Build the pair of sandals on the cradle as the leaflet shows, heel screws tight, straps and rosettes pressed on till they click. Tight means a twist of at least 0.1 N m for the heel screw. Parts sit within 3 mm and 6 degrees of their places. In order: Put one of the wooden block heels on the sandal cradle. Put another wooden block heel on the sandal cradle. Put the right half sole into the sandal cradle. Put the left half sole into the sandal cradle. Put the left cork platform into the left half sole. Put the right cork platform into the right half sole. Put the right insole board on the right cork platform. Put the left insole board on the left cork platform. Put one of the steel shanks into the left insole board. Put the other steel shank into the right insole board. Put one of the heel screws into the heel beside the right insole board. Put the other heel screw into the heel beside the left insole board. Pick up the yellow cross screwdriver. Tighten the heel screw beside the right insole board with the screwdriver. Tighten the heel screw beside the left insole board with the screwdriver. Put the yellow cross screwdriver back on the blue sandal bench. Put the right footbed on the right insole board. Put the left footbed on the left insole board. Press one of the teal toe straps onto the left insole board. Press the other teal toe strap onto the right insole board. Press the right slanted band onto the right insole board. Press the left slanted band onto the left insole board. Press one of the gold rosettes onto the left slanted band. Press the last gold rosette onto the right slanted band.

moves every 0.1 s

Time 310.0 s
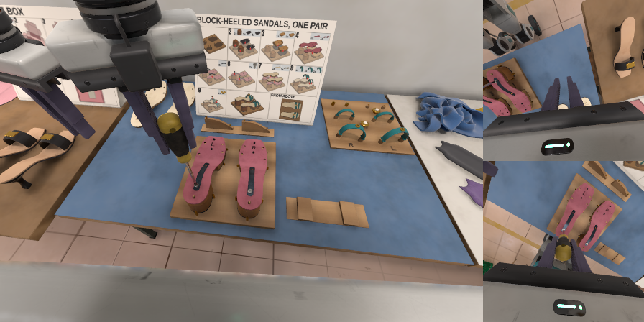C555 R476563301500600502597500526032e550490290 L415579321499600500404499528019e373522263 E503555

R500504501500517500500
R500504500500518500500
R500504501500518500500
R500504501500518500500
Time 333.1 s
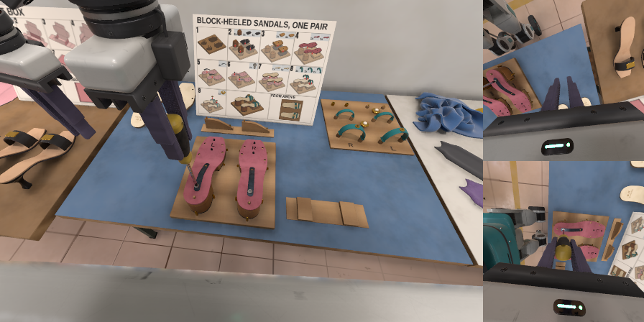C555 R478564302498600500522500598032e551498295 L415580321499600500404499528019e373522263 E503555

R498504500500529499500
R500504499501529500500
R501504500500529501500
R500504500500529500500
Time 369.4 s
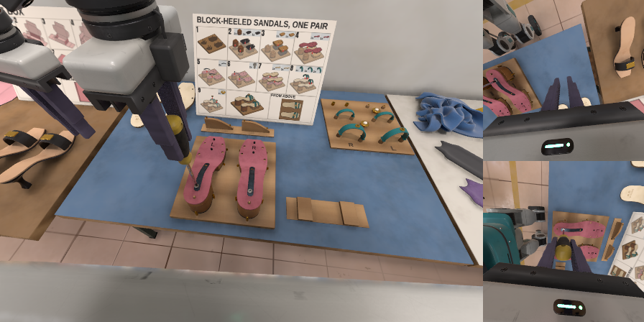C555 R478564302498600500522500598032e551498295 L415579321499600500404499528019e374522263 E503555

R500504500500529500500
R500504500500529500500
R500504500500529500500
R500505500500529500500
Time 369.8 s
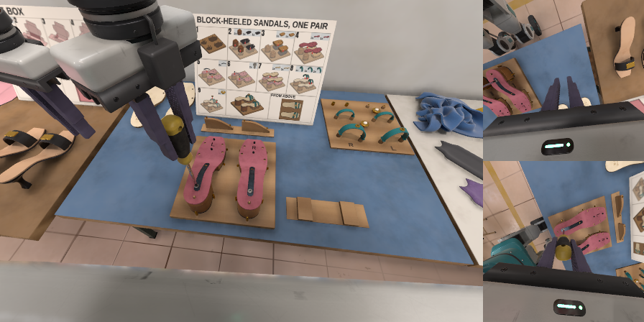C555 R477564301498600501561500580032e551495294 L415579321499600500404499528019e374522263 E503555

R500505500500529500500
R500504500500529500500
R500504500500529500500
R500504500500529500500
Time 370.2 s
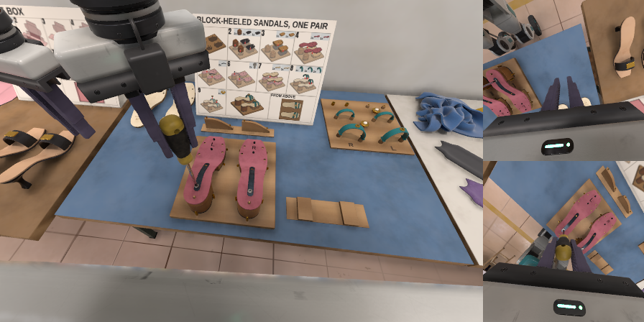C555 R477564301499600501588501547032e551492292 L415579321499600500404499528019e374522263 E503555

R499505500500529499500
R499504500500529499500
R500504500500529500500
R500505499501529500500
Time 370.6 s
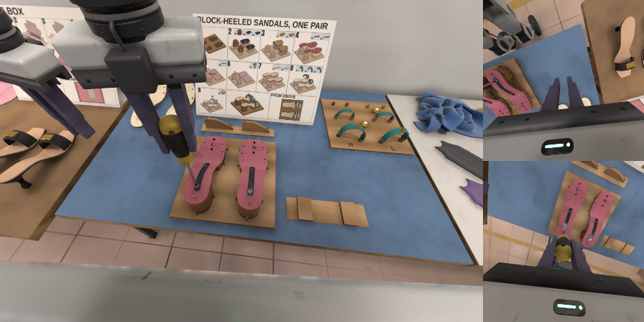C555 R476564302500600502600500505032e550489289 L415579321499600500404499528019e374522263 E503555

R500505498501529500500
R500504500500529500500
R500504501499529500500
R500505500500529500500
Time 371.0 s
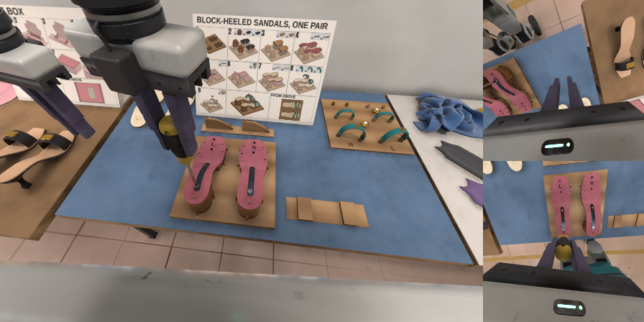C555 R475564302500600502593500462032e550486287 L415579321499600500404499528019e374522263 E503555

R499505500500529499500
R499504500500529499500
R501504500500529500500
R501505500500529500500
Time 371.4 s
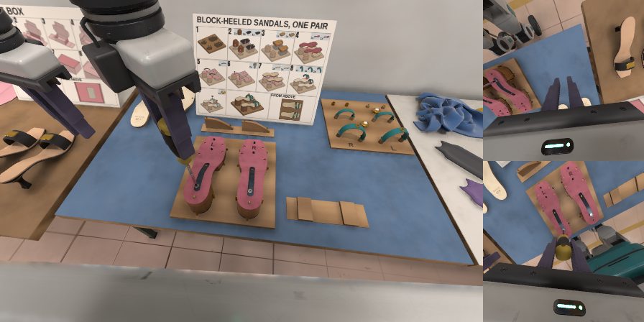C555 R475564303501600501568500427032e549483283 L415579321499600500404499528019e374522263 E503555

R501502499500522500500
R500499499500508499500
R500499499500499499500
R501499499500496500500
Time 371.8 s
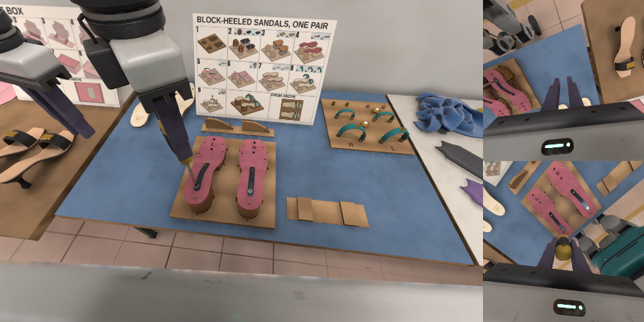C555 R475564303502600501555500416032e548481281 L415579321499600500404499528019e374522263 E503555

R501499499500496500500
R500498500
R500498500
R500498500
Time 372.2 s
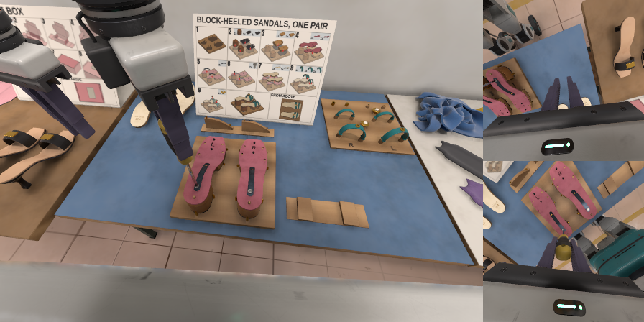C555 R475563303502600501558500418032e548481282 L415579321499600500404499528019e374522263 E503555

R500498500
hold
hold
hold
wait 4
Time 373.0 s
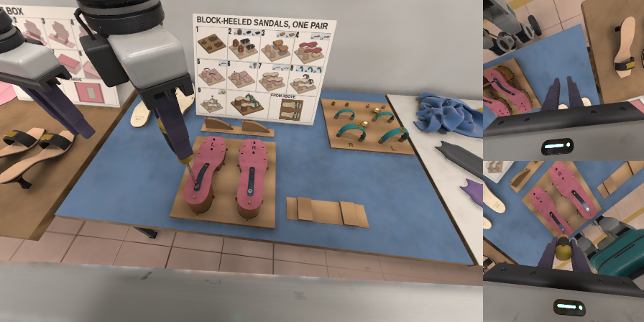C555 R475563303502600501558500418032e548481282 L415579321499600500404499528019e374522263 E503555

R500499500500490500500
R500499499500472500500
R501500499500459500500
R501501500500455500500
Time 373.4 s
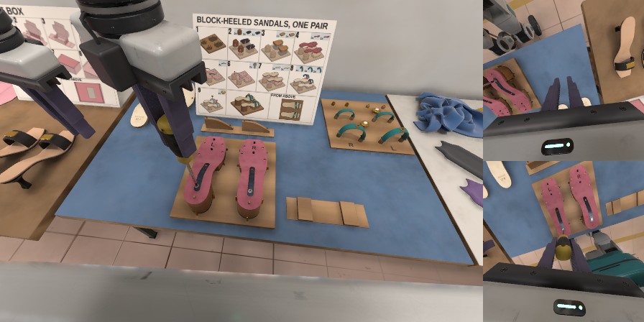C555 R476563302501600502588500452032e550484285 L415579321499600500404499528019e374522263 E503555

R500500500500455500500
R499499500500456500500
R500500500500456500500
R500500500500455500500
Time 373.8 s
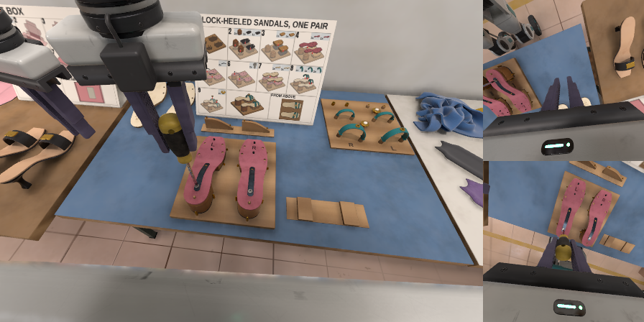C555 R476563301500600502599500517032e551490290 L415579321499600500404499528019e374522263 E503555

R500500500500455500500
R500500500500455500500
R500500501499455500500
R500500501499455500500
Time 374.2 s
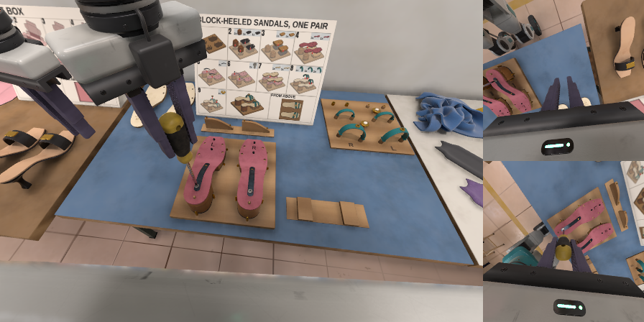C555 R478563301498600501566500576032e551495294 L415579321499600500404499528019e374522263 E503555

R500500499500455500500e500508505
R500500498501455500500
R499500500500455500500
R500500501499455500500
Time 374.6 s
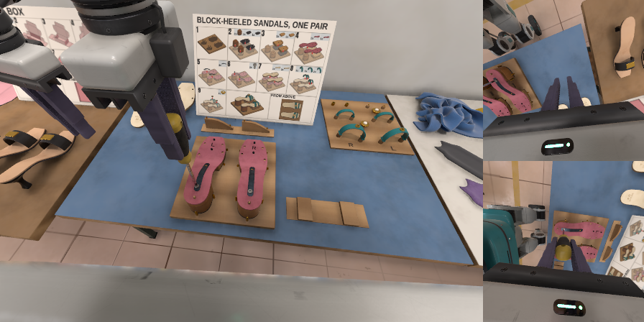C555 R479563302498600500503500600032e551500296 L415580321499600500404499528019e374522263 E503555

R500500500500455500500
R500500500500455500500
R500500499500455500500
R501500500500455500500
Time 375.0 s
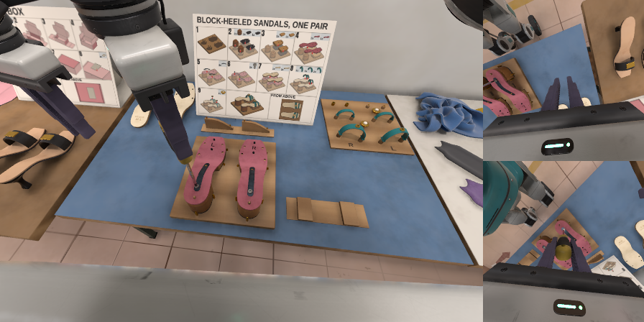C555 R479563302498600499439500579032e551504298 L415580321499600500404499528019e374522263 E503555

R500500500500455500500
R501500500500455500500
R500500500500455500500
R499500500500455499500
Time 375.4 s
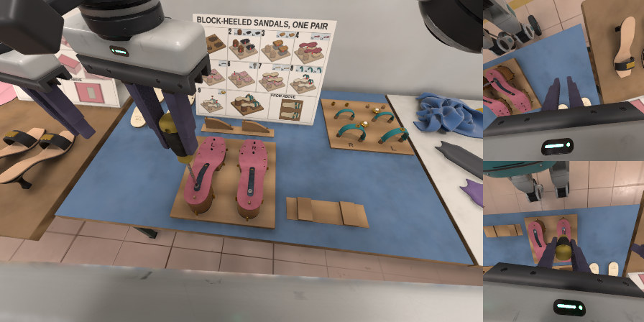C555 R479563304500600498403500523032e551508300 L415580321499600500404499528019e374522263 E503555

R498500500500455499500e498504501
R500500500500455500500e502495498
R501500500500455500500
R500499500500455500500e501502501
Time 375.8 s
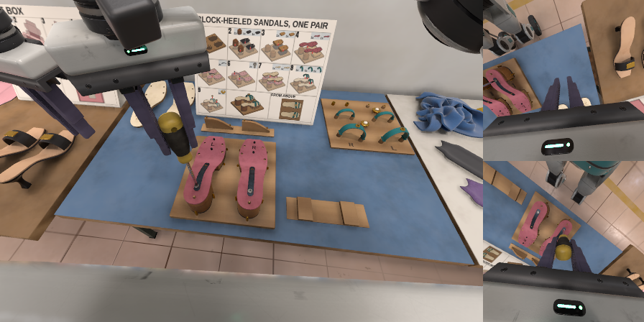C555 R477563304501600498410500456032e551509300 L415579321499600500404499528019e373522263 E503555

R499499500500466500500
R500500500500484500500
hold
R500500500500499500500
